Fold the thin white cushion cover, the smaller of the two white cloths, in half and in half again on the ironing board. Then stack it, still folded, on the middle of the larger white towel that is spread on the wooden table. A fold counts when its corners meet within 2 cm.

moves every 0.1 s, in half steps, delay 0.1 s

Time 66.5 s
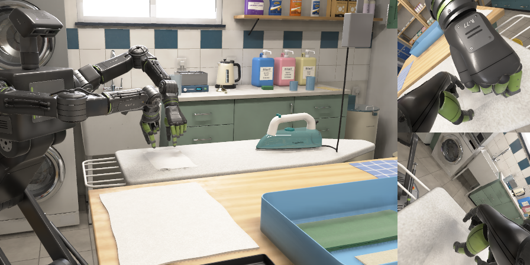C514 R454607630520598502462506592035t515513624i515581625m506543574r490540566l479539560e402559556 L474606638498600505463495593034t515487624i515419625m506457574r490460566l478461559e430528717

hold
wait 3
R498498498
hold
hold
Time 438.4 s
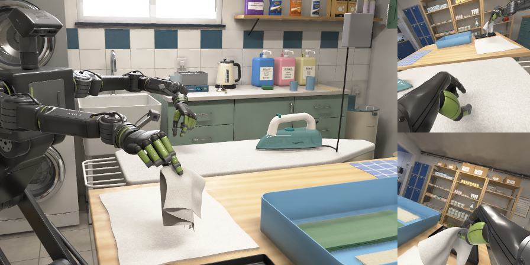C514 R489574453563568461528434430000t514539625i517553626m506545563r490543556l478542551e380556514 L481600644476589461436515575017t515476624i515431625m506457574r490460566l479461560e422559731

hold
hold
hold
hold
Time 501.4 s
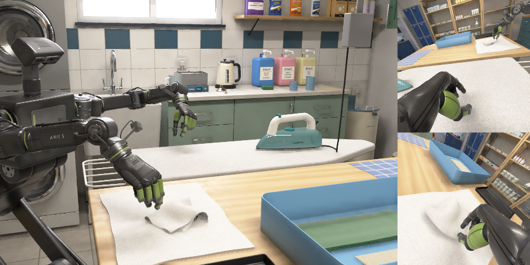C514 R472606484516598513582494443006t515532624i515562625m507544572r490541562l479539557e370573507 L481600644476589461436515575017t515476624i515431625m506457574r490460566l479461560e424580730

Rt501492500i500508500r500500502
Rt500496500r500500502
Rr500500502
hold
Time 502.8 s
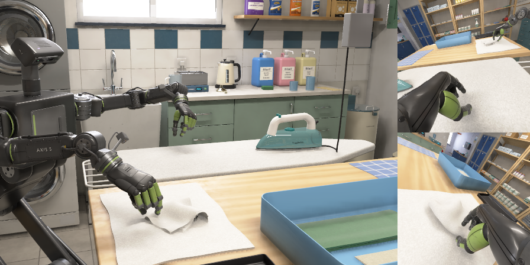C514 R471611483526596508587480454015t515526624i515568625m507543574r490540566l479539559e362579501 L481600644476589461436515575017t515476624i515431625m506457574r490460566l479461560e424580730

hold
hold
hold
R498500500
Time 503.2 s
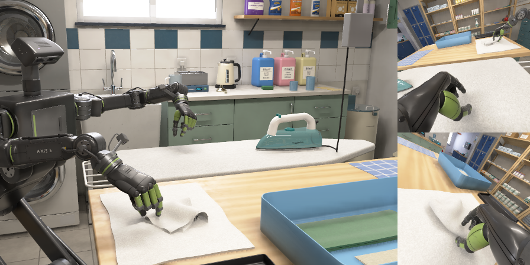C514 R471611483526596508587480454017t515524625i515569626m507543574r490540566l479539559e361579501 L481600644476589461436515575017t515476624i515431625m506457574r490460566l479461560e424580730

hold
R498500500
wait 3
R498500500
Re500496500
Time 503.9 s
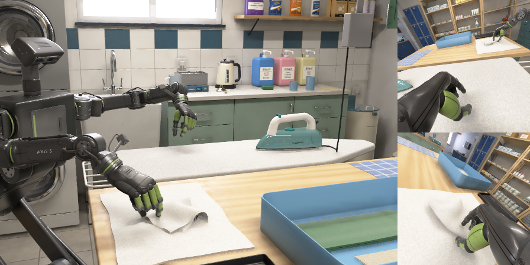C514 R471612483526596508587481454017t515524625i515569626m507543574r490540566l479539559e362579501 L481600644476589461436515575017t515476624i515431625m506457574r490460566l479461560e424580730

hold
hold
hold
hold
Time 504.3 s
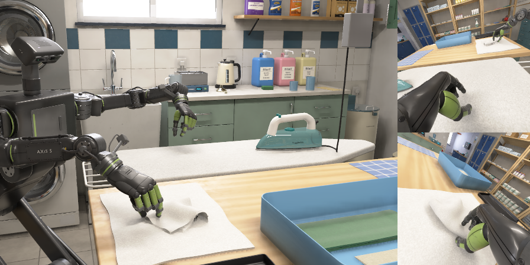C514 R471612483526596509587481454017t515524625i515569626m507543574r490540566l479539559e361579501 L481600644476589461436515575017t515476624i515431625m506457574r490460566l479461560e424580730

R498500500
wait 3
R498500500
R498502500
hold
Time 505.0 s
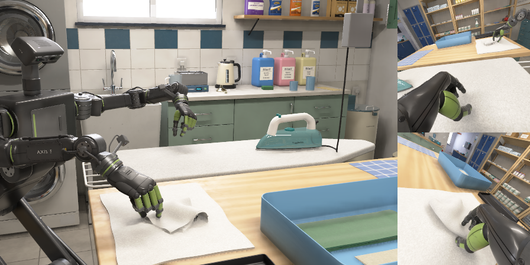C514 R471612483526596508587481454017t515524625i515569626m507543574r490540566l479539559e362579501 L481600644476589461436515575017t515476624i515431625m506457574r490460566l479461560e424580730

hold
R498502500
hold
R498502500
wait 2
R498500498503502507500t500500499
R500498498506500513500
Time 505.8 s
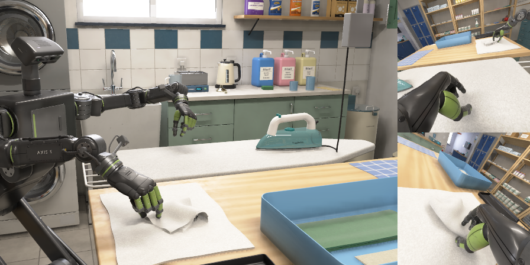C514 R471613483526596509587481454017t515525625i515569626m507543574r490540566l479539559e362579501 L481600644476589461436515575017t515476624i515431625m506457574r490460566l479461560e424580730

R504498499509500516500
R505498497511500516500t500499500
R502496498506500511500
R500496500501500504500t500500501
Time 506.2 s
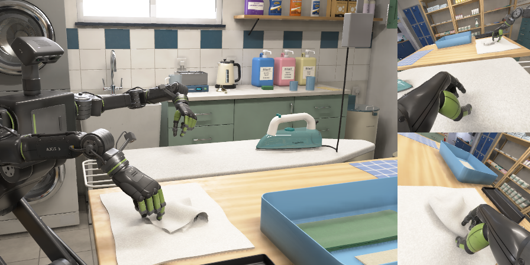C514 R471613483514598515588495453017t515524624i515569626m507543574r490540566l479539559e369577506 L481600644476589461436515575017t515476624i515431625m506457574r490460566l479461560e424580730

hold
hold
Ri500499500
R500498498t500506499i500494499r500500499
R502498498t500504500i500496500r500500499
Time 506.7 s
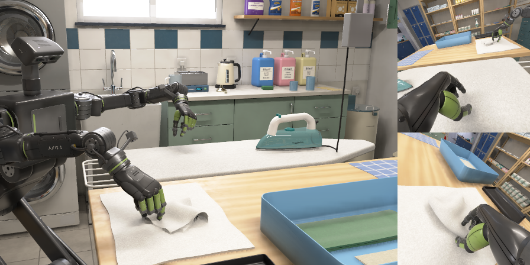C514 R472613483513598515588496453017t515524625i515569626m507543574r490540566l479539559e371576507 L481600644476589461436515575017t515476624i515431625m506457574r490460566l479461560e424580730

R502498498t500508498i500493498l500500499
R501498496t500502500i500498500r500500501l501500500
R501498496498500498500t500506498i500493498r500501500
R500498498t501514496i502486496m500500497r500500497l500500498
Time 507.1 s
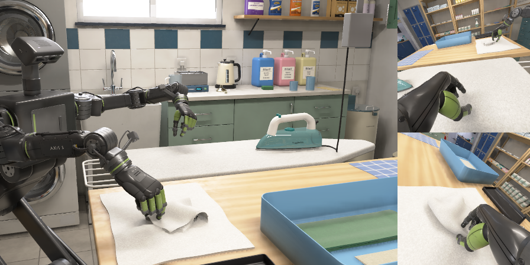C514 R473613482513598515588496453008t515531624i516563624m507543574r490540566l479539559e372576508 L481600644476589461436515575017t515476624i515431625m506457574r490460566l479461560e424580730

R500498498t502523492i504478491r500500497l500500497
Rm500500497r500500497
Ri503487495m500500497r500500497l501501498
Rt502513495i502488495m500500497l501501498
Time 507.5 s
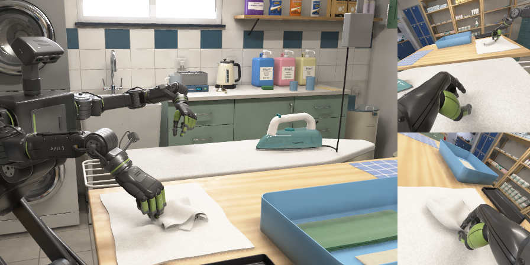C514 R473613482514598515588495453000t516539622i517554622m507543571r490540563l479539557e373576508 L481600644476589461436515575017t515476624i515431625m506457574r490460566l479461560e424580730

Rt501511496i501490496m500500497r500500497l501501498
Rt500508497i499492497m500500497r500500497l500500498
Rt500505499i499495499m500500497l500500498
Rt500503500i500496500m500500497r500501497l500500498
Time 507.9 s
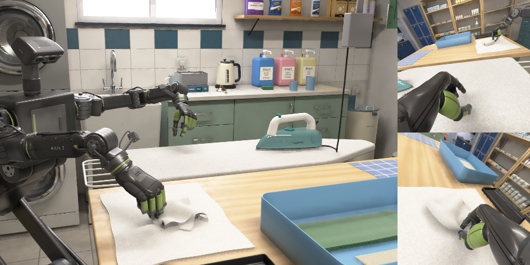C514 R473613482514598515588495453000t516539622i517554623m507544567r490540560l479541554e373576508 L481600644476589461436515575017t515476624i515431625m506457574r490460566l479461560e424580730

Rt500501500i500499500m500500497l500501498
Rt500501500m500501498
Ri500500501m500501501r499501500l500501500
Rt501508498i501493498m500500502r499501502l500499502
Rt502516494i503485494
Rt503522491i504480490m499500500r500501500l501500500
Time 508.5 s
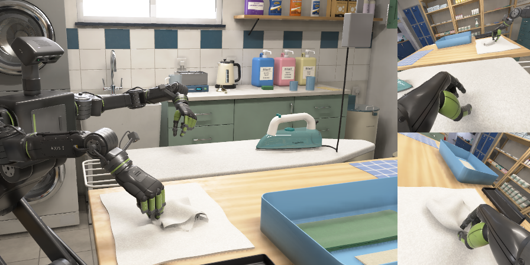C514 R473613482514598515588495453000t515538623i516554624m507544565r490542558l478541553e373576508 L481600644476589461436515575017t515476624i515431625m506457574r490460566l479461560e424580730

Ri504480490m500501498r500501498l500501498
R498492500
R500482500r500501498
R502470498m500500499
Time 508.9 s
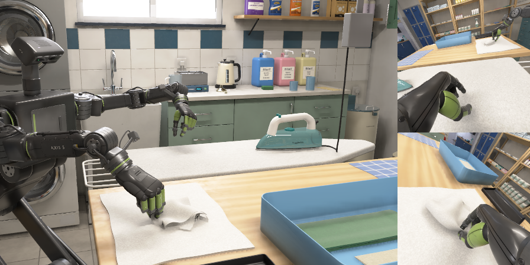C514 R473612482514598515588495453000t515539623i516554624m507545564r490543557l478542552e373576508 L481600644476589461436515575017t515476624i515431625m506457574r490460566l479461560e424580730

R506462499
R512456500
R516452501
R510466500
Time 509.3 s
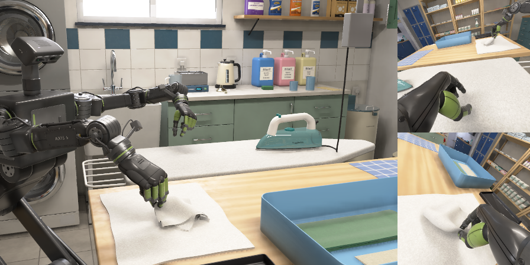C514 R476604482514598515588495453000t515540623i516554624m507545563r490543556l478542551e377572512 L481600644476589461436515575017t515476624i515431625m506457574r490460566l479461560e424580730

R502484500
hold
hold
hold
